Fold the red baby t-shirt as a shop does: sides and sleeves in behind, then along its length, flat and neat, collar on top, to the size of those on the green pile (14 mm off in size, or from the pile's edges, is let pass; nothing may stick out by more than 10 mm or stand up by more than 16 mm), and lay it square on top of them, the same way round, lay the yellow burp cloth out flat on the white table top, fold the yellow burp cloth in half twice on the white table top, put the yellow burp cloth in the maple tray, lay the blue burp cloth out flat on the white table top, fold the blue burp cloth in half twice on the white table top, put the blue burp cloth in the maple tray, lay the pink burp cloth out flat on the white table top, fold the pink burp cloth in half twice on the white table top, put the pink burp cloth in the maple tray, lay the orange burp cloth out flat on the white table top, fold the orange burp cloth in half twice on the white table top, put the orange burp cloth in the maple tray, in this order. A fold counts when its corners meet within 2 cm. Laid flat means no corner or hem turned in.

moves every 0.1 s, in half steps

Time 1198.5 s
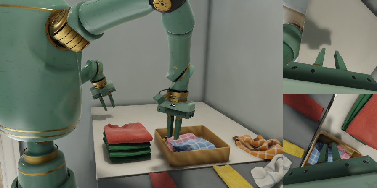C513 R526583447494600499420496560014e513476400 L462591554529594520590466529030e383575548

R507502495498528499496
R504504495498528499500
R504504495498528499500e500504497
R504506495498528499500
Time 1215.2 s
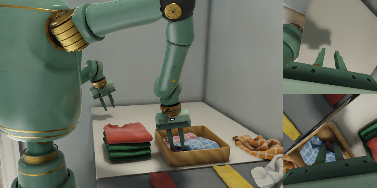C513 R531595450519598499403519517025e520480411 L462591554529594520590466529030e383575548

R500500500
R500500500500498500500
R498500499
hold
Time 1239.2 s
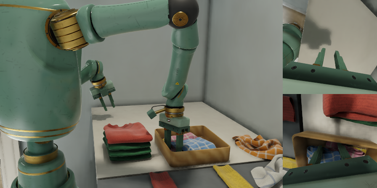C513 R528600456501600491446508583048e525484423 L462591554529594520590466529030e383574548

R500502497500496500500
R500502497498496499497
R500502497498496499500
R500502497500494500497
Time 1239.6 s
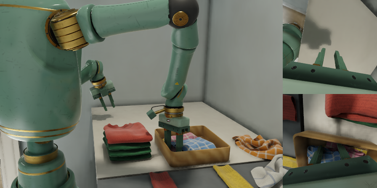C513 R528600456502599490443509582046e525484423 L462591554529594520590466529030e383574548

R500502497498494499500
R500502497498494499497
R500502497498494499500
R500502497498494499497
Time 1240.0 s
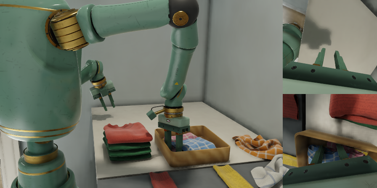C513 R529600455503599489440511579040e525484423 L462591554529594520590466529030e383574548

R500502497
R500502497497496500497
R500502497497494500500
R500502497498494499497
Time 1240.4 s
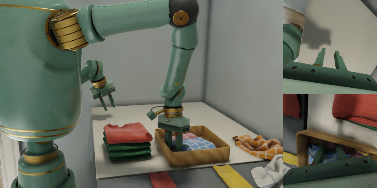C513 R529600454504599487437513577035e525484424 L462591554529594520590466529030e383574548

R501502496498494499500
R501502496498494499497
R500502497498494499500
R500502497498494499500
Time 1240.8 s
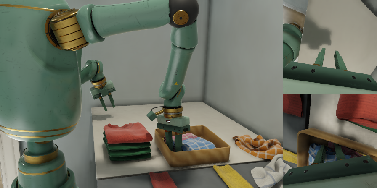C513 R529600454506599487435514574030e525484424 L462591554529594520590466529030e383574548

R500502497498494499500
R500502497498496499497
R501502496498496499500
R500502497498496499497
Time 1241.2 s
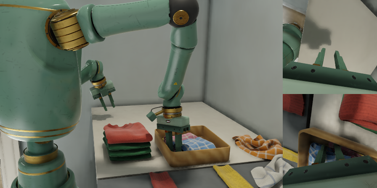C513 R529600453508599486432516572027e525484425 L462591554529594520590466529030e383574548

R500502497
R501502498499498502500
hold
R498502499
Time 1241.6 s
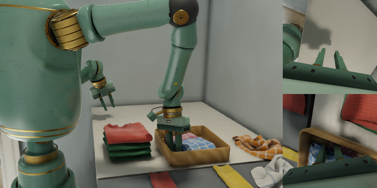C513 R529600453508599485431516570024e525484425 L462591554529594520590466529030e383574548

hold
R500502500500500500505
hold
hold
R498502499500500500497
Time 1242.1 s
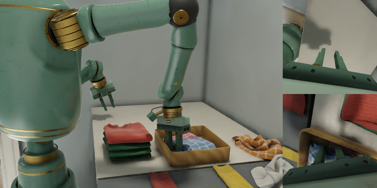C513 R529600453508599485431517570029e525484425 L462591554529594520590466529030e383574548

hold
hold
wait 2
R498486499500496500500
R500474497500494500500
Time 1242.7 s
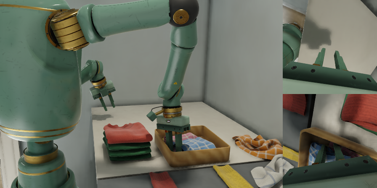C513 R529599453508599485430517570026e525483424 L462591554529594520590466529030e383574548

R500474497500490500500
R498482499500484500500
R500486500500482500500
R501488498500480500500
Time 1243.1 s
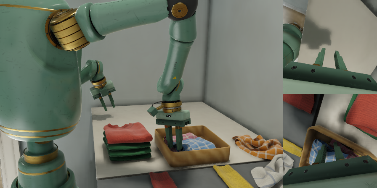C513 R529595453510599486423516562026e524479422 L462591554529594520590466529030e383574548

R503488497501478498500
R503488497501478498500
R504492495501476498500
R507494495501474498500
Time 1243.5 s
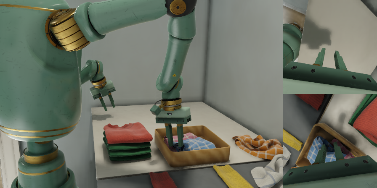C513 R530593452513599490414517548026e522477419 L462591554529594520590466529030e383574548

R504494495501476498500
R503496497503474500500e493500481
R503498497502474501500
R504498495503474500500
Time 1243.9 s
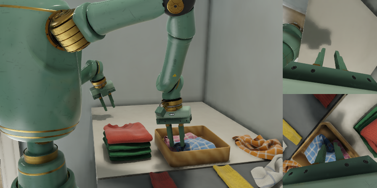C513 R531592451515599494406516530026e521477415 L462591554529594519590466529030e383575548

R504498495501474498500
R503500497501476498500
R504500498503476500500
R505500497503478500500
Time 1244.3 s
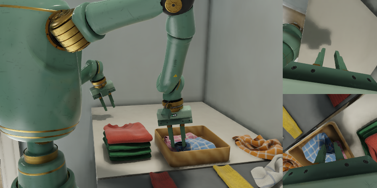C513 R532592450516599499402516511026e520477412 L462591554529594520590466529030e383575548

R505500497503478500500
R504500498503480500500
R504500498501482498500e496502492
R503502497500482500504
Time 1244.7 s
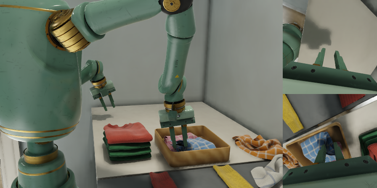C513 R533592450516599503401516498026e519477410 L462591554529594520590466529030e383575548

R503500497502484501500
R501500498503488500500
R500500500501494498500
hold
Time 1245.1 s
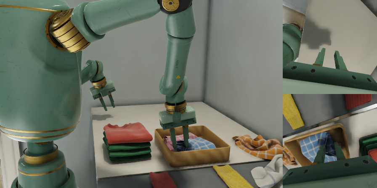C513 R534592450516599505402517487030e518476409 L462591554529594520590466529030e383575548

hold
hold
R498500499500498500500
R498504499500496500500
R500508500499496502500
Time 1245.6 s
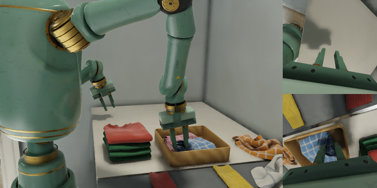C513 R534593449516599506403517485030e518477409 L462591554529594520590466529030e383575548

R500508500499494502500
R500506500500494500500
R500506500500496500500
R500508500500494500500
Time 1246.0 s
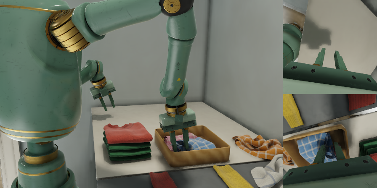C513 R534595449515599505403516482030e519478411 L462591554529594520590466529030e383575548

R500508500500494500500
R498506499500496500500
R498506499500496500500
R500506500
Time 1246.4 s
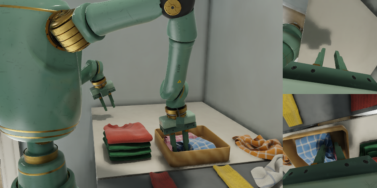C513 R534596449515599506404516478030e520479411 L462591554529594520590466529030e383575548

R501506498
R500506500
R500508500
R500508500
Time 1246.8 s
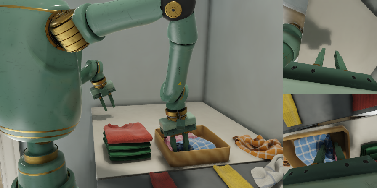C513 R534598449515599506404516477030e520481411 L462591554529594520590466529030e383575548

R498506499
R498506499
R497506500
R497506500
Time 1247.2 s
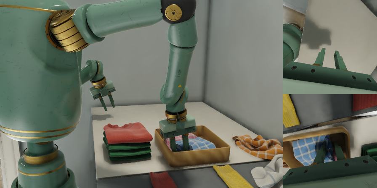C513 R534600449515599506404516477030e521482411 L462591554529594520590466529030e383575548

hold
hold
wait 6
R500498500
R500500500499502504500
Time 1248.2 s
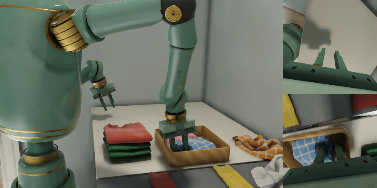C513 R534600449515599506404516477030e521482411 L462591554529594520590466529030e383575548

R502500501498504506503
R502500501499504504500
R500500500499504504497
R500500500500506506500
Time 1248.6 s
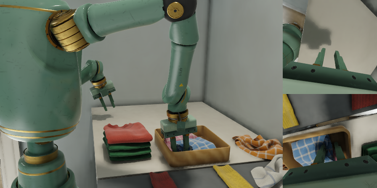C513 R534600449511599505403512480030e522481415 L462591554529594520590466529030e383575548

R502502501
hold
R503500500500500500497
hold
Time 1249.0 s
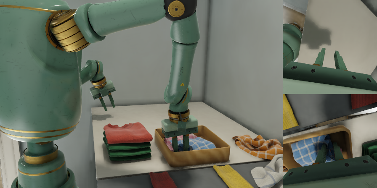C513 R535600449510599505402511482024e522480417 L462591554529594520590466529030e383575548

R502500501500500497497
R502500501
R501500498501500498497
R503500500
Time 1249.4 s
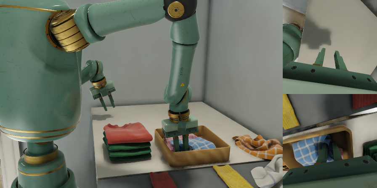C513 R535600450512599505402512482018e522481415 L462591554529594520590466529030e383575548

R502502501498500499497
R502500501
R503500503501500498497
R504500501
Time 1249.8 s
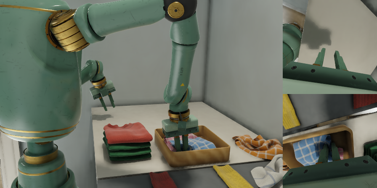C513 R535600450512599505403513482013e522481415 L462591554529594520590466529030e383575548

R503500500500500497497
R503500503500500497500
R503500503501500498497
R503500500501500498500
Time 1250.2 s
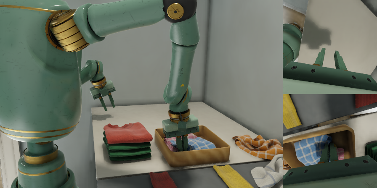C513 R536600450514599505403515482005e522481414 L462591554529594520590466529030e383575548

R503502500500500497503
R502500501
hold
hold
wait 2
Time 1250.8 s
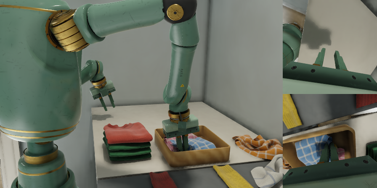C513 R536600450515599505403516482007e522482414 L462591554529594520590466529030e383575548

R497500500500500500504
R497502500501500498508
R496502499
R496500499500500500503
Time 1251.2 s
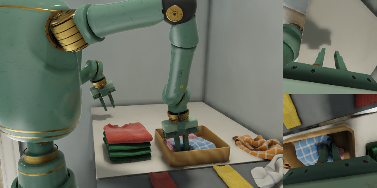C513 R536600450516599505403517482015e521482413 L462591554529594520590466529030e383575548

R496500499500500500500
R496502499501500498504
R496502499
R496500499498500499503
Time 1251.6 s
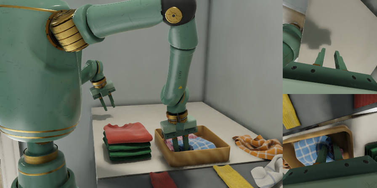C513 R535600450516598506403517482021e521483411 L462591554529594520590466529030e383575548

R494500500498500499500
R494502500501500498504
R496502499
R496500499
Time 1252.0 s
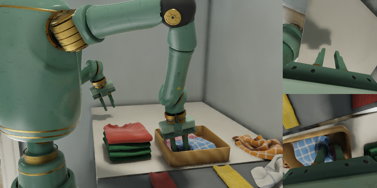C513 R534600450518598506403518482028e520484410 L462591554529594520590466529030e383575548

hold
hold
hold
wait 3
R497494500501498498500
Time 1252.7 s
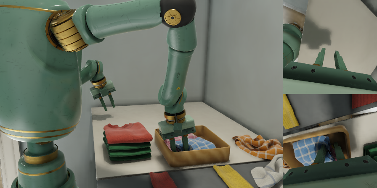C513 R534600450517598506403518482029e520484409 L462591554529594520590466529030e383575548

R497486500500496497500
R497480500500496497500
R499476502500496497500
R496474505501494498500
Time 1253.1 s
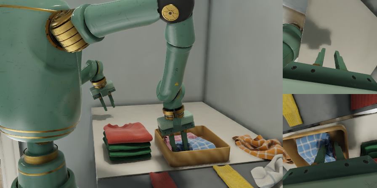C513 R533596450519598507404521479028e519482407 L462591554529594520590466529030e383575548

R495474509501494498500
R494476513500494497500
R496482515500494497500
R496490517500494497500
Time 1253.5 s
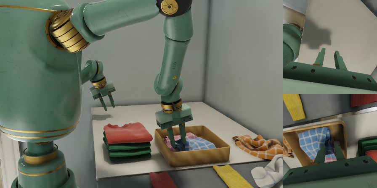C513 R532591453521597508406522474028e518478407 L462591554529594520590466529030e383575548

R496498520500492497505
R496504520500494497500
R497504516500496497497
hold
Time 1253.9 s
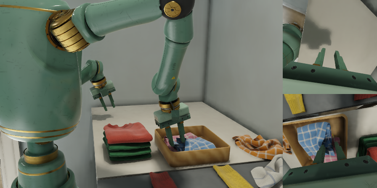C513 R532592457522597509408524471031e519479410 L462591554529594520590466529030e383575548

R500500503500498500500
hold
hold
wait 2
R498500499
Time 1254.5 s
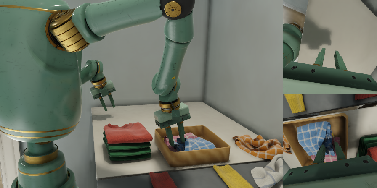C513 R532592457522597509408524470031e520479411 L462591554529594520590466529030e383575548

R498504499
R500508500
R500508500
R499508502502500501500
